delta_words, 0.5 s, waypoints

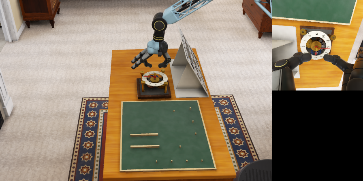R 98 1039 1581, -7 100 0, -100 -7 -4, 34, tips 0 -30 158, 30 125 157, 0 28 160, -30 124 157. Camera 1205, -1 61 79, 100 1 0

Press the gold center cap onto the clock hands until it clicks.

R left 5 up 35 near 10 tipright 1 open 22t500488507i500501500m500512507r500500501
